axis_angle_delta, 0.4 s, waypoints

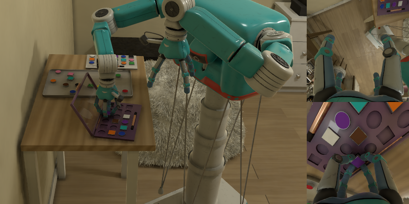R 437 -146 21, 0 0 -100, 78 -62 0, 23, tips 0 -18 123, 18 0 123, 0 18 123, -18 0 123. L 432 243 359, 0 0 -100, 0 -100 0, 126, tips 0 73 123, 73 0 123, 0 -73 123, -73 0 123. Base. Camera 1069 1075 911, -49 -70 -52, -84 54 6

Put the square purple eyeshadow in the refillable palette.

right position: 0.0 0.5 0.2; gripper: 3.0; thumb: 0.0 -0.5 0.0; index: 0.4 0.0 0.0; middle: 0.0 0.4 0.0; ring: -0.4 0.0 0.0
left position: 0.0 0.0 0.0
base: 0.0 0.0 0.0
